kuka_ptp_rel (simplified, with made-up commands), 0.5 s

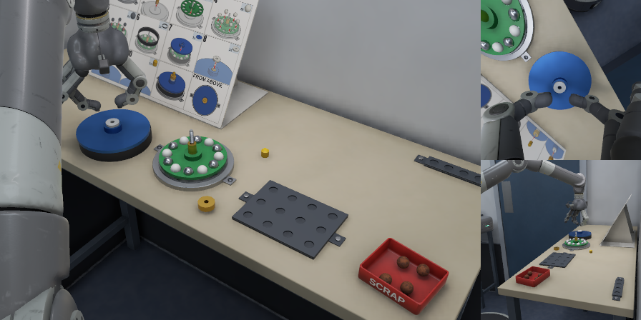R joints -43 55 -3 58 -20 79 -123, 594 477 85, 0 0 -100, -78 63 0, 28, tips 0 -27 158, 30 124 157, 0 24 161, -30 124 157. Torso joints 756. Camera -36 -309 701, 64 46 -61, 58 -81 0

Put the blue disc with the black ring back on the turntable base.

GRIP(152.2)
SET_thumb({thumb_x 0.0, thumb_y -91.0, thumb_z -1.5})
SET_index({index_x 0.0, index_y -3.9, index_z 2.9})
SET_middle({middle_x 0.0, middle_y 86.8, middle_z 4.9})
SET_ring({ring_x 0.0, ring_y -4.6, ring_z 2.6})
